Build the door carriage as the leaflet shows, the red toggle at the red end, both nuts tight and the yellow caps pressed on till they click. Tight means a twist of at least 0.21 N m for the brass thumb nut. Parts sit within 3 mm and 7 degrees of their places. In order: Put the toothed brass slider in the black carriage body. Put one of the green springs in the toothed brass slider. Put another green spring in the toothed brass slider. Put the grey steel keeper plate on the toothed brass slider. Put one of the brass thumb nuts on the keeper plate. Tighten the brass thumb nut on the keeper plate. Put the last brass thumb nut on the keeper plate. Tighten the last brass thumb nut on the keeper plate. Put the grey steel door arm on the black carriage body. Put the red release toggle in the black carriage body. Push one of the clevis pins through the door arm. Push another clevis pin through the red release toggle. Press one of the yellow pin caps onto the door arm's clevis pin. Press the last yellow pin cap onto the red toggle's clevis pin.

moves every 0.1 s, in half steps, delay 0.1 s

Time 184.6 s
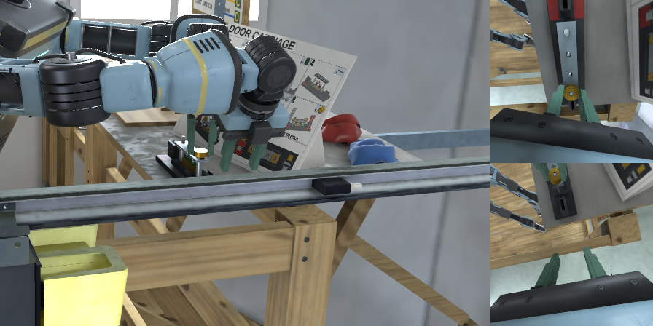C518 R506608594484593534591500541045e443567547 L487616634501600499599499513028e465577706

hold
hold
hold
hold
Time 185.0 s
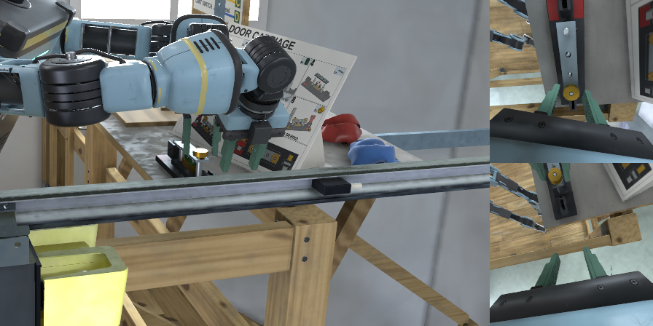C518 R506608594484593534591500541045e443567547 L487616634501600499599499512044e465577706

hold
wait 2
L499484502e501476504
L495468507500498500500e500460511
L491460520500492500500e500464525
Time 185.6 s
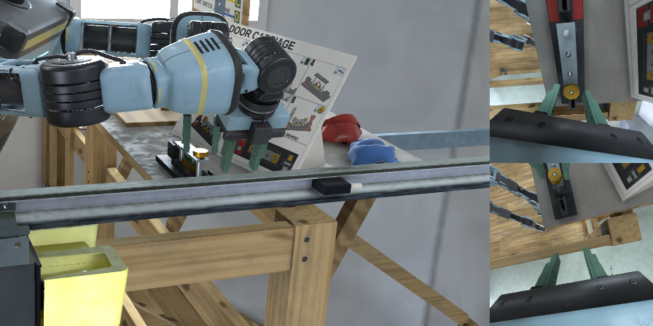C518 R506608594484593534591500541045e443567547 L487612634501600499599499513044e465573707

L485462537498488499500e500464542
L477476560498480499500e499468570
L471492577498474499500e497484586
L468500586498472499500
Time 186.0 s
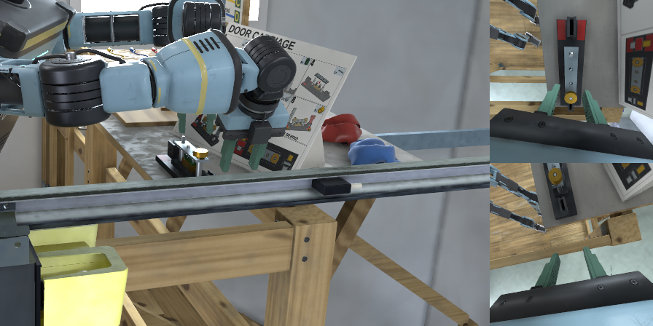C518 R506608594484593535591500541045e443567547 L483607644502600498597499524044e465567716

L466502590497470501500
L464502589497470501500
L465504587498470499500
L466504585498470499500
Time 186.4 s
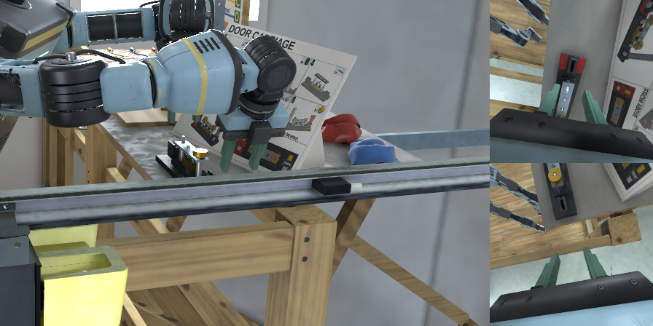C518 R506608594484593534591500541045e443567547 L476607662503600497590499544044e463569736

L464506585497470501500e464502589
L465504587497470501500
L469502589498468499500
L470502591498468499500
